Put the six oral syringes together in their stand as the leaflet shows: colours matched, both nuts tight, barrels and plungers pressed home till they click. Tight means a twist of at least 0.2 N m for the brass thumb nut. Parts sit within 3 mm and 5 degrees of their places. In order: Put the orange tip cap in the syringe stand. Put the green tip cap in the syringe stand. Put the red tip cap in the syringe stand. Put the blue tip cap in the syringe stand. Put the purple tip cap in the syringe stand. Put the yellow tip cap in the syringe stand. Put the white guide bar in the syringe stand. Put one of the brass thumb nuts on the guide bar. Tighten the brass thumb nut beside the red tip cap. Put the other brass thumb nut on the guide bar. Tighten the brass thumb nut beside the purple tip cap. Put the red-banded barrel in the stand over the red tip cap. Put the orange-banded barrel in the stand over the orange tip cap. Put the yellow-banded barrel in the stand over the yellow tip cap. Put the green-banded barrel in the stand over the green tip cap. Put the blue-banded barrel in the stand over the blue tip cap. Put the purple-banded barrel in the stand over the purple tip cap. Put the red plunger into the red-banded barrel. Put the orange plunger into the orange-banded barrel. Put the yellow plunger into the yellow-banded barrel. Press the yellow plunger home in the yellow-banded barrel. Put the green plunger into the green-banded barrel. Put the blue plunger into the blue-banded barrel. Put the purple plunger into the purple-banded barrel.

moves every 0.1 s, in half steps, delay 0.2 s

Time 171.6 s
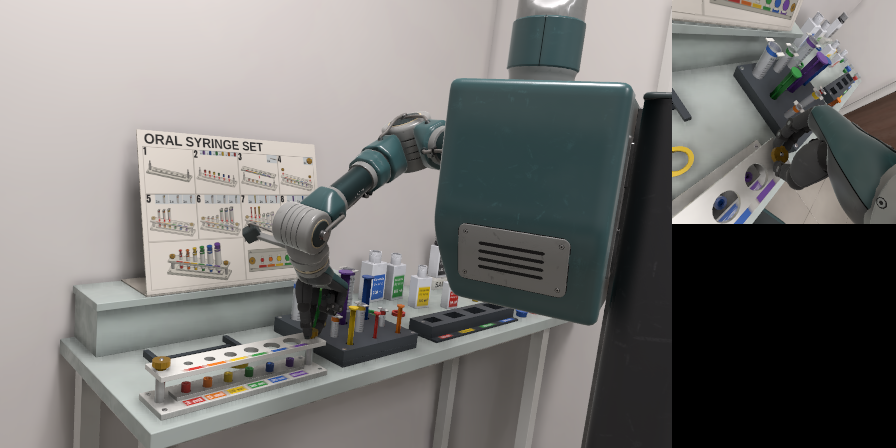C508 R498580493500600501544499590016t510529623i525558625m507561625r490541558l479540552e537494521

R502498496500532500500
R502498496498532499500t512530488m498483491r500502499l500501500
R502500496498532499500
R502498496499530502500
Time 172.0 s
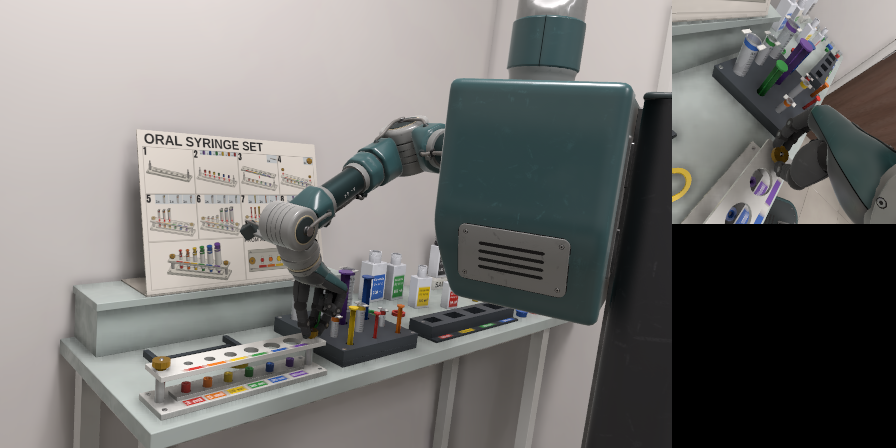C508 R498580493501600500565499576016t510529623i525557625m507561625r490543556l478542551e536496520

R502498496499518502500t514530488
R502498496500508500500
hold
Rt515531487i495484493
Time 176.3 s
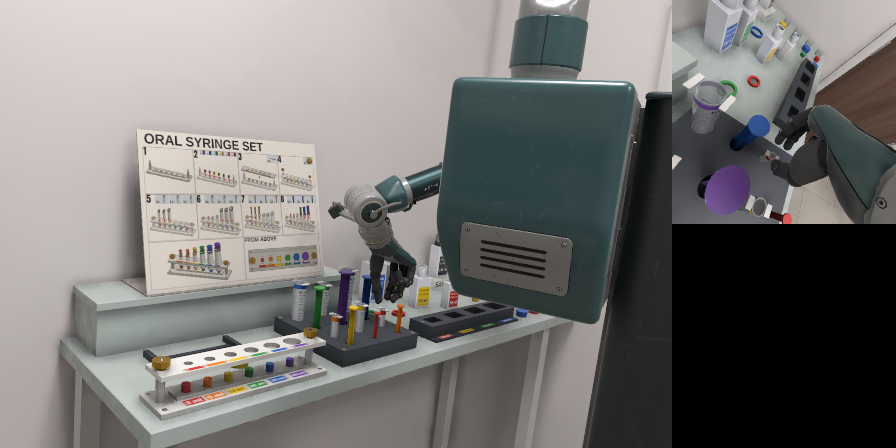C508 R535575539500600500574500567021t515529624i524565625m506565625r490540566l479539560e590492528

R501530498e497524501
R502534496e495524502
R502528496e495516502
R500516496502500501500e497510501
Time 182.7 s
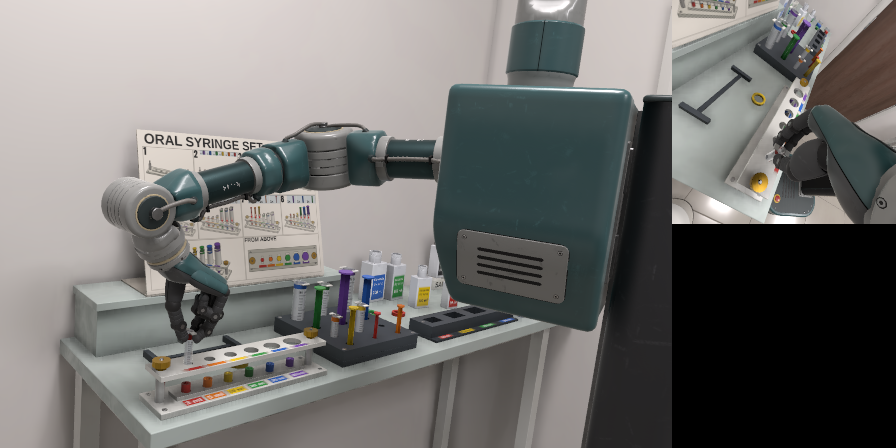C508 R454573452494600506571500570004t515538624i524557625m506556624r490543556l478542551e498505482

R503510499
R503512499
R501510498
R501510498
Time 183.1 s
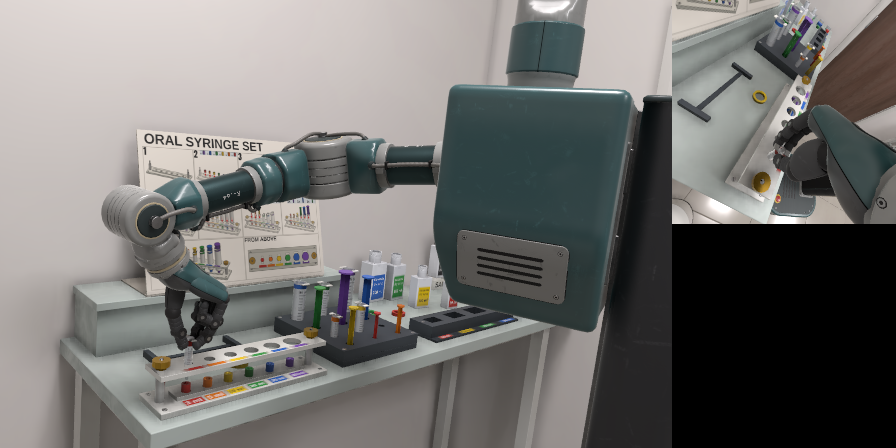C508 R454575452494600506571500570004t515538624i524557625m506556624r490543556l478542551e499508482

R501510498
R501510498
R502510496e503514499
R502508496t501508498m500498500e503516499
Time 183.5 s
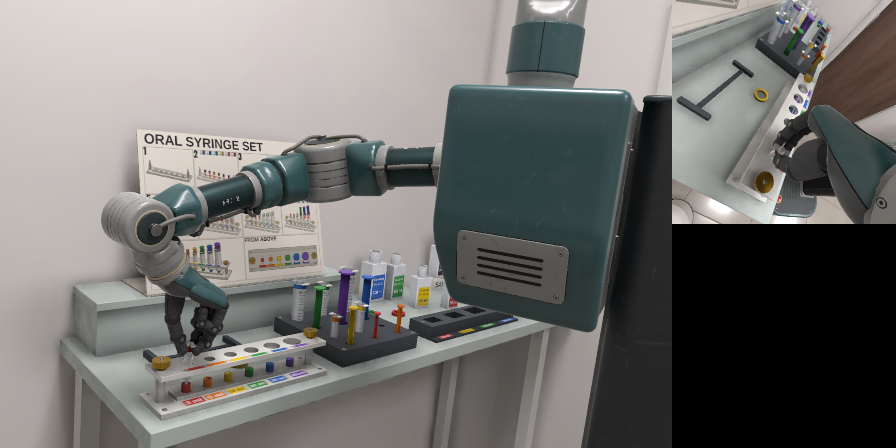C508 R454578452494600506571500570004t515538624i524557625m506556624r490543556l478542551e498509481

R501504498
hold
R501502498
hold
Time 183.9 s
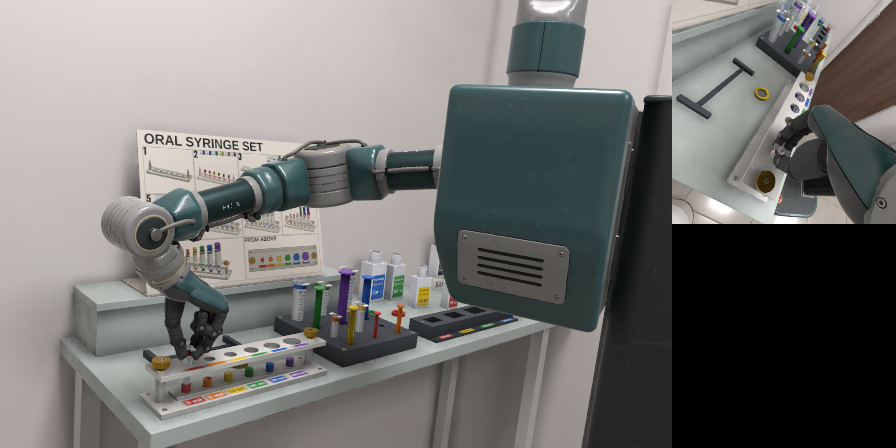C508 R454579452494600506571500570004t514538624i524557625m506555625r490543556l478542551e499511481

Rt501504499i500497499m500499500
Rt501500500i500500501m500500501
Rt500499500i500501500m500501500
Rt500498500i499502500m500502500
Rt500498499i500502499m500503499
Rt500497500i500503500m500504500
Rt500496500i500504500m500504500
Ri500502500m500504500r500499502l500499501
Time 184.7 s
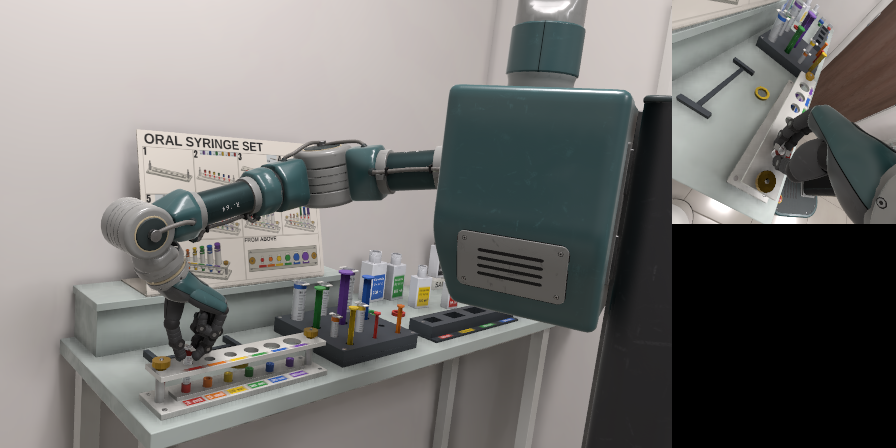C508 R454579452494600506571500570010t514534624i524561625m506558625r490543556l478542551e499511481

Rr500498506l501498505
Rr500499505l500499504
R501488498r500499503l501498504
R501470498r500500502l501498503
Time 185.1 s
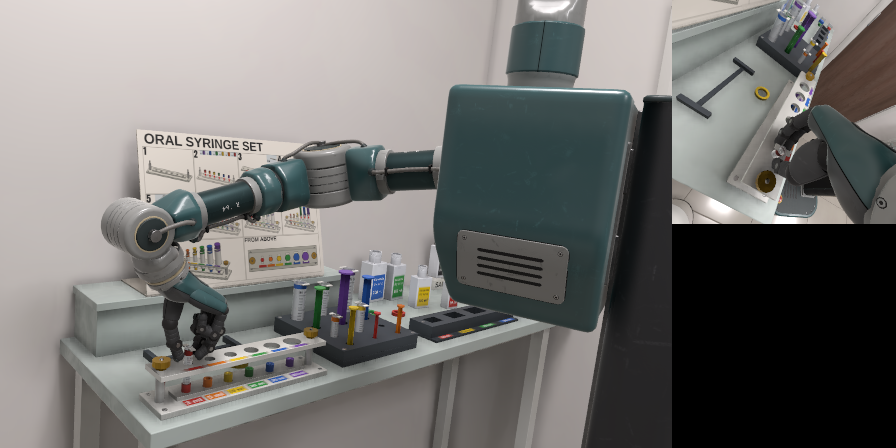C508 R454579452494600506571500570016t514532624i524563625m506562625r490541561l478540555e499511481

R514462512t501496500i500503500m500504500r500500502l501499503e502458517
R534468537498502499500r500500502e517440544
R555480562496502495500i500503500r500500502e532432563
R568492576494502494500r500500502l500500501
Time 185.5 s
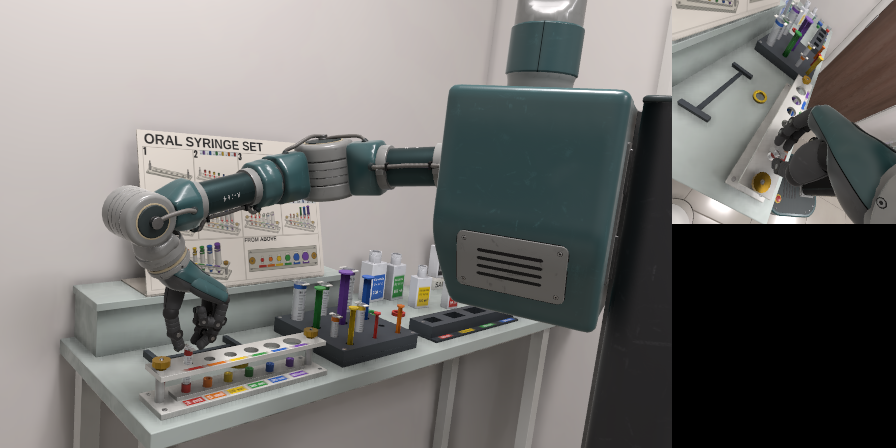C508 R456573454494600506571500570020t515529624i524564625m506564625r490541563l479539558e500503486

R574498582494502494500l500500501
R575500584496502495500r500499502e559438567
R575500584496502495500e560436558
R574498582497502494500e568462560
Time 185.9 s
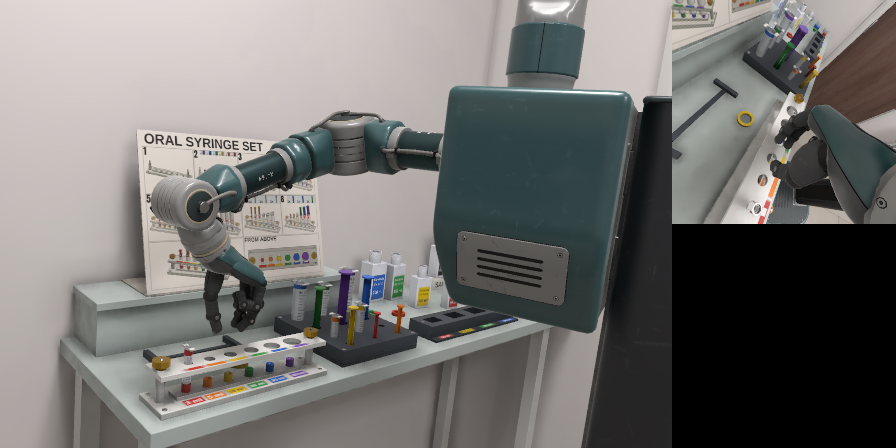C508 R470572470497600502572501569024t515528624i524566625m506566625r490541565l479539559e512493502

R574502582495502493500
R573500583496502495500
R573500583496502495500
R574500582497502494500
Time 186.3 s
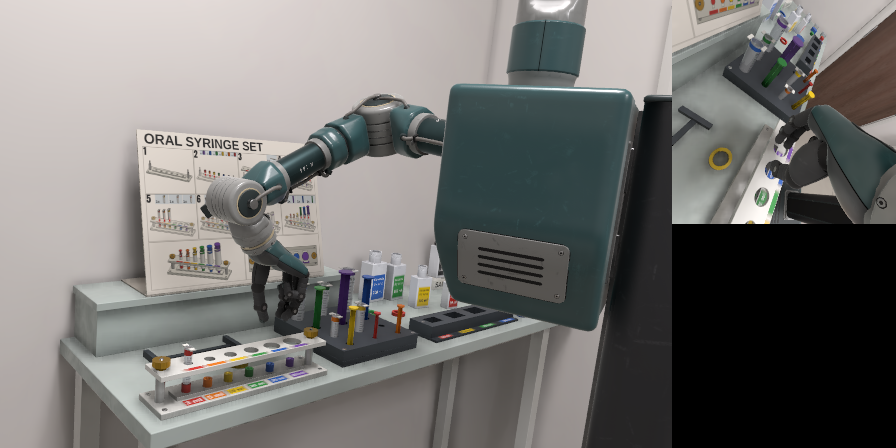C508 R488572491501600498573501568024t515528624i524566625m506566625r490540566l479539559e528487515

R572500581497502494500
R570500580
R561502568497500496500
R547506548497500496500
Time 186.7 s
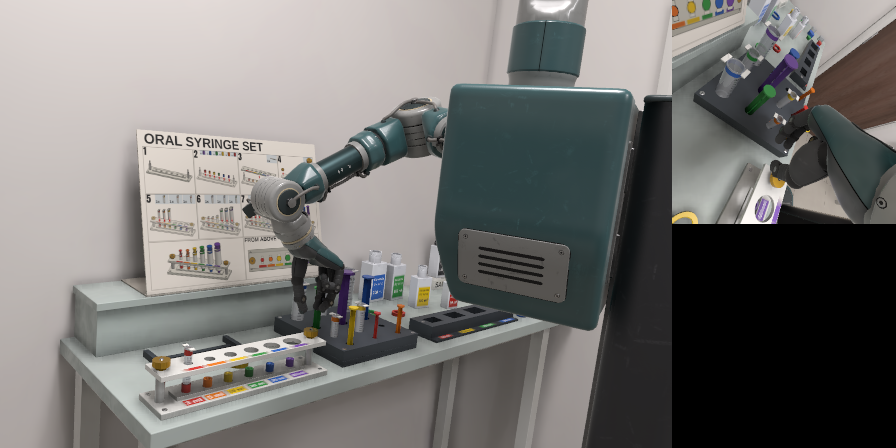C508 R501572506504600495574501567024t515528624i524566625m506566625r490540566l479539559e547486524

R528506529
hold
hold
hold
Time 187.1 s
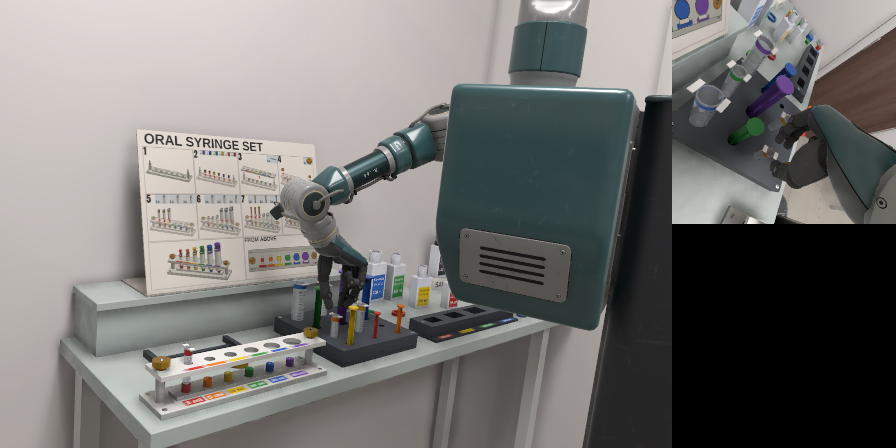C508 R510573516506600493574501567024t515528624i524566625m506566625r490540566l479539559e556487527

hold
R501514498
R500528500t500502500i500497500m500498500
R498532499t500504500i500495500m500496500
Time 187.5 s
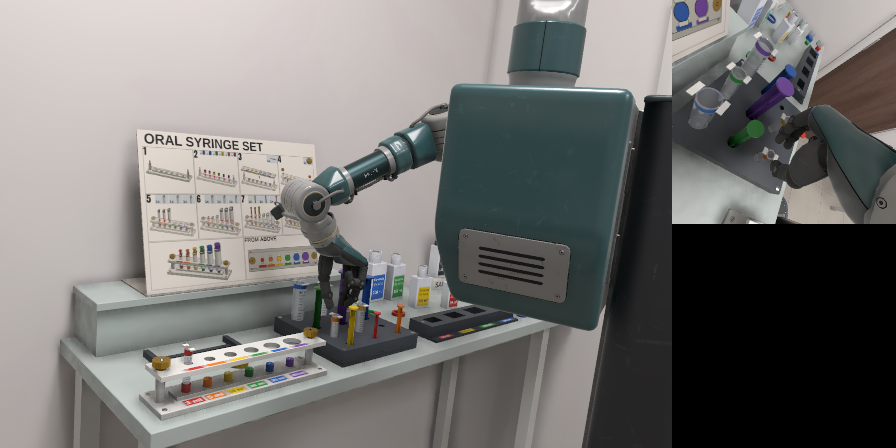C508 R510574516506600493574500567024t515528624i524566625m506566625r490540566l479539559e555487527

R498526499500502500500i500495500
R501516498t500503501i500494500m500496501
Rt500503501i500494500m500496501
Rt500504500i500494500m500495500
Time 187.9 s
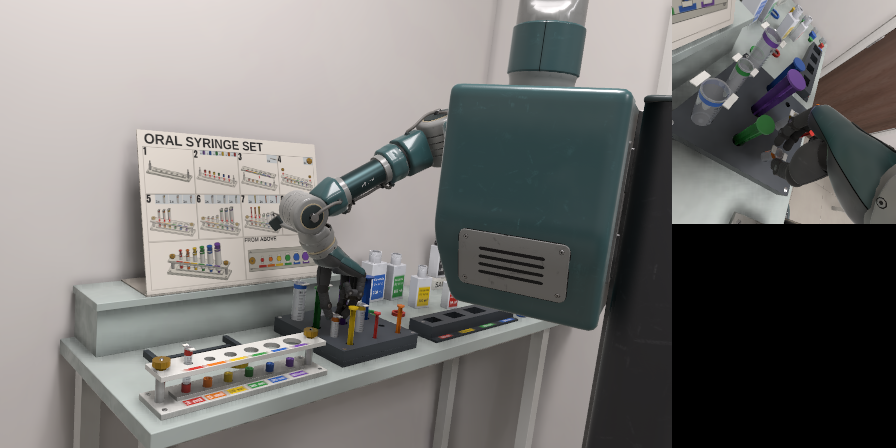C508 R509580517506600493575500566015t515531624i524560626m506562625r490540566l479539559e553490526

Rt500506500i500494500m500494500
Rt500502499i500498499m500499499
R500496496t500507498i499497499m500498499r500500499
R500482496t501512496i499496498m500496497r500500497l500501498
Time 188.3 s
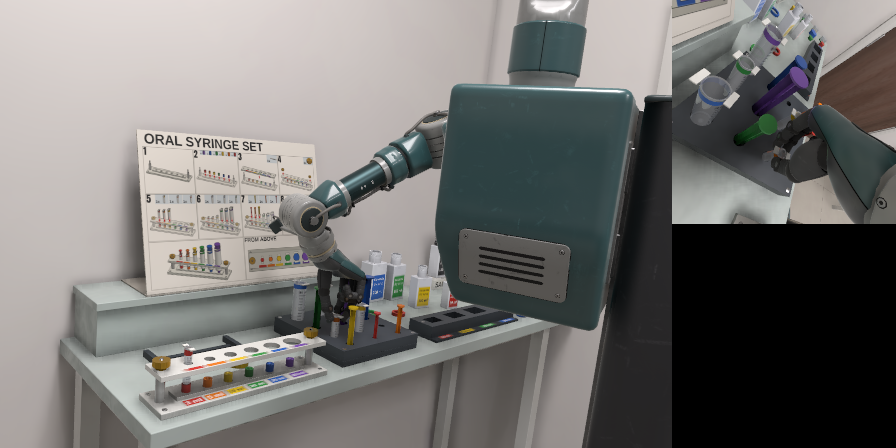C508 R509580517506600493575500566009t515533625i524555626m507558626r490540566l479539559e553490526

R501462498t501512496l501500497
R501444498t501512497i498494498m499494498r500500497l501500497
R498432495t501511497m499494498r500500497l501500498
R487424482r500500497l500500498
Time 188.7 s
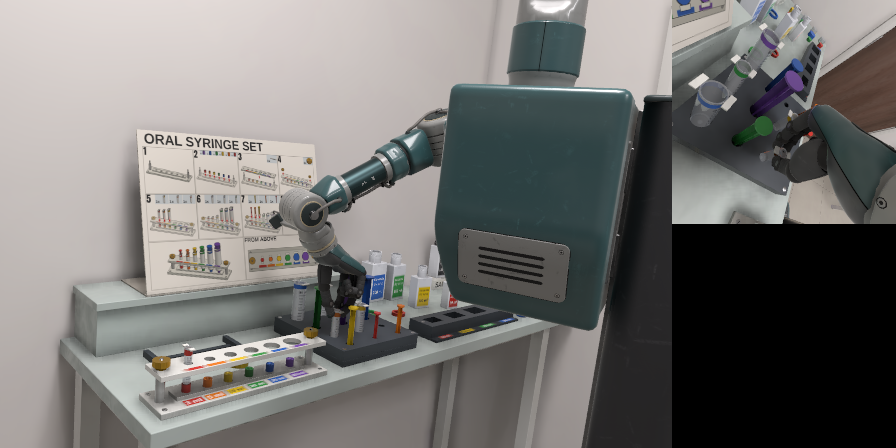C508 R509573517506600493575500566008t515535624i524555626m507559625r491540563l479539557e556487527

R474426465r500500497l500500498
R454448443
R440476426r500500497l500501498
R431496417e409494466
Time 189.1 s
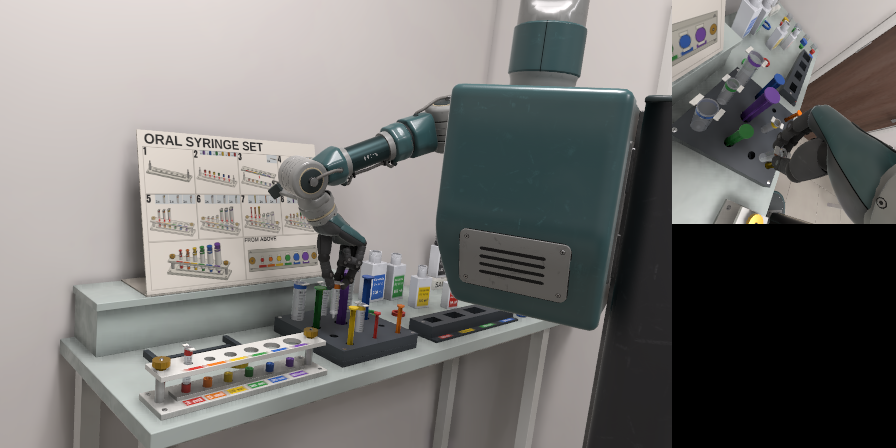C508 R506560512506600493575500566007t515535625i523555626m506558626r491540560l479539554e552481525

R432504415e407494458
R432508415r499501499l500501499e405488448
R433510418e410492444
R433510418e417504443
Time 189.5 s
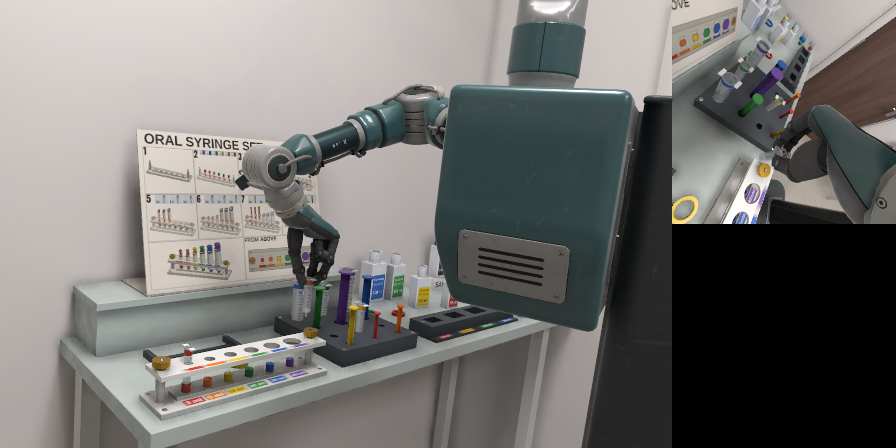C508 R489560493506600494575500566007t515535625i523555626m506558626r490540557l479540552e532480516

R433512418i499494498r500502499l500501499e421516441
R433512418
R433510418
R436512422
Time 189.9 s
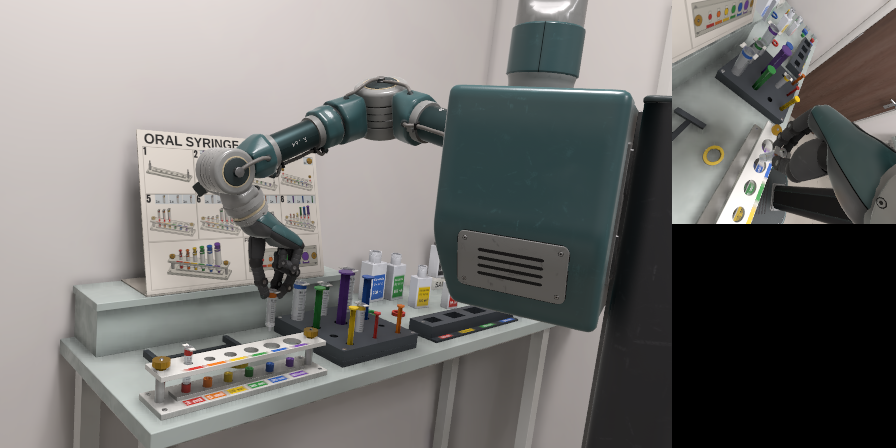C508 R475562476506600494575499566007t515535625i524555626m506558626r490542556l478542551e514482503

R440512426
R456512444
R471510461
R486506481
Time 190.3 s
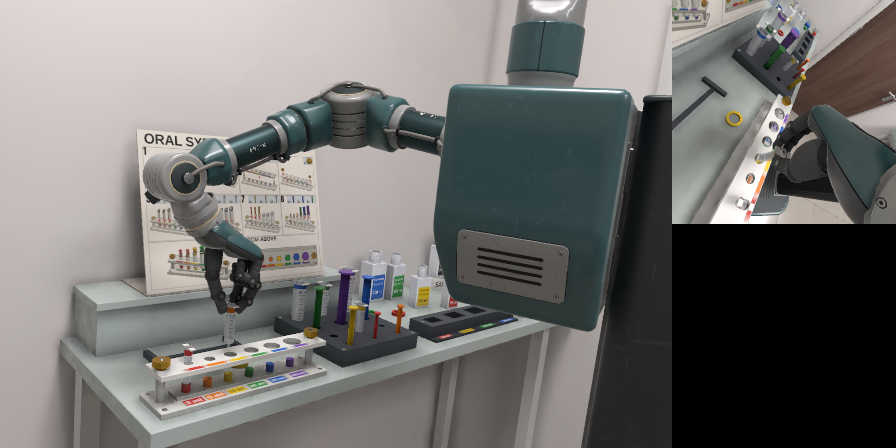C508 R463565462506600494575500566007t515535625i524555626m506558626r490542556l478542551e503487489

hold
R501498498
hold
hold
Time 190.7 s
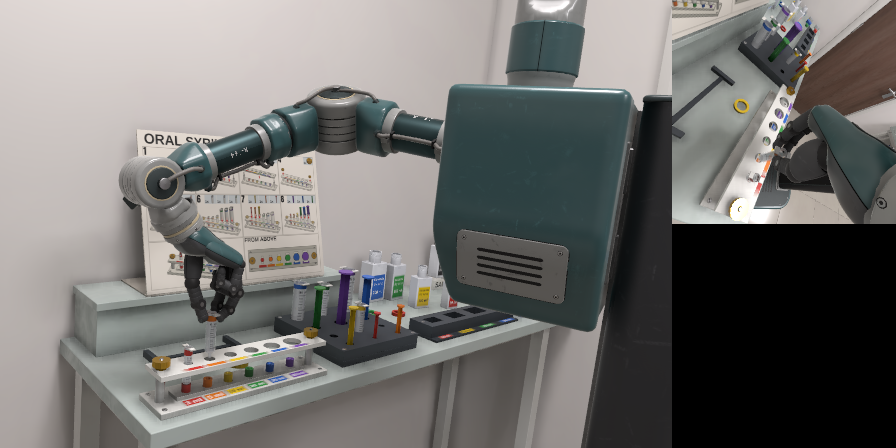C508 R460566459506600494575500566007t515535625i524555626m506558626r490542556l478542551e501488487

R503502499499506502500
R504504502498510504500
R504506502498512504500
R503508499499510502500
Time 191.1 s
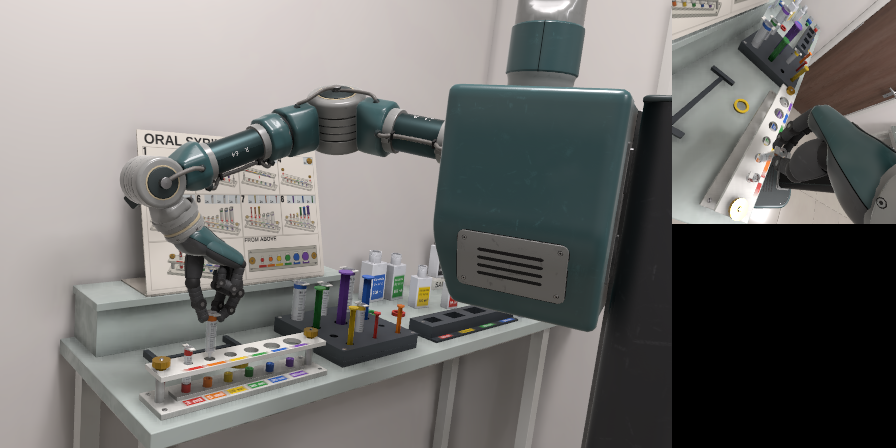C508 R461566459504600493577501564007t515535625i524555626m506558626r490542556l478542551e502488488

R501510498
R501512498
R502512496
R502510496
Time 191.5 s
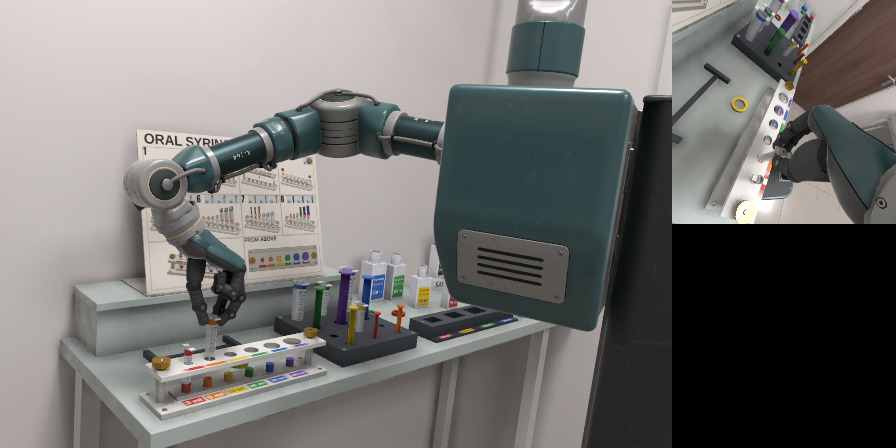C508 R461568459503600492580502560007t515535625i524555626m506558626r490542556l478542551e502490488

R501510498
R501510498
R501510498
R501510498
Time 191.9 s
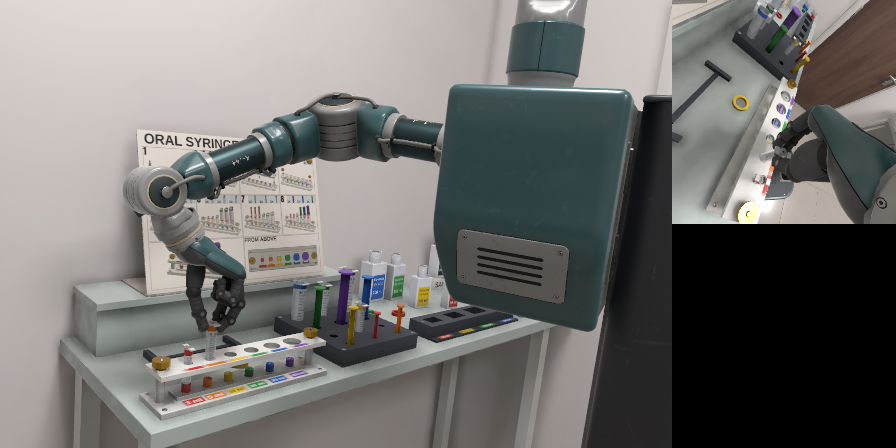C508 R461571459503600492580502560007t515535625i524555626m506558626r490542556l478542551e502491488

R501510498
R501510498
R501510498
R502512496
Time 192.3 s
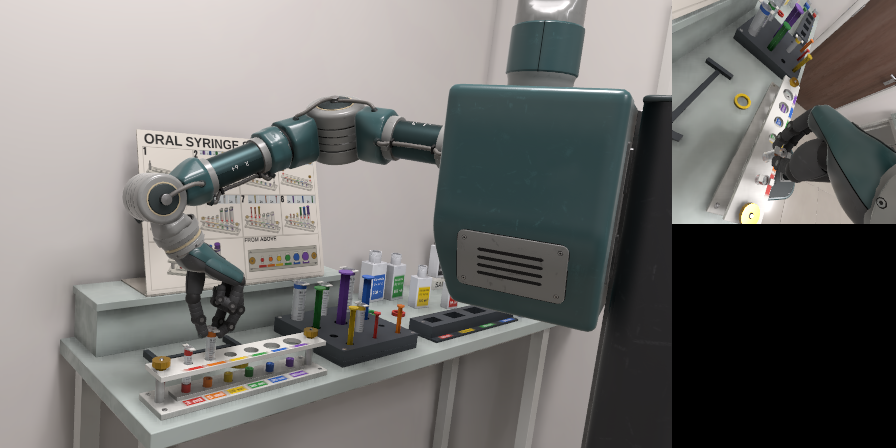C508 R461573459503600492580502560007t515535625i524555626m506558626r490542556l478542551e501492488

R502512496
R501510498
R501510498
R501510498
